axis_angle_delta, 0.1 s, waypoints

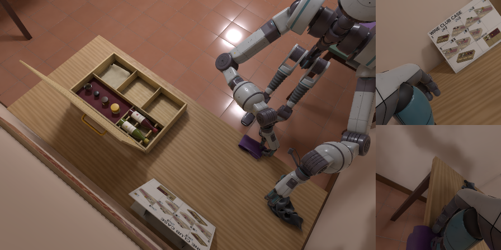R 643 57 842, 16 -5 -99, 34 94 0, 10, tips 21 43 153, 30 72 155, 6 74 154. L 897 170 1025, 8 -1 -100, -99 10 -8, 75, tips 21 -10 153, 30 -105 155, 5 -106 154. Base. Camera 1336 -141 2197, -37 -17 -91, -58 81 8

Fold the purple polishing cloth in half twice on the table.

right position: 0.0 0.0 -0.3; rotation: -0.95 0.30 0.04 0.3; gripper: 0.0; thumb: 0.1 0.7 -0.2; index: -0.1 -0.5 -0.2; middle: 0.0 -0.2 -0.1
left position: 0.0 0.0 0.0; rotation: -0.84 -0.42 0.33 0.2; gripper: 7.5; thumb: 0.0 0.0 0.0; index: 0.0 0.0 0.0; middle: 0.0 0.0 0.0
base: 0.0 0.0 0.1
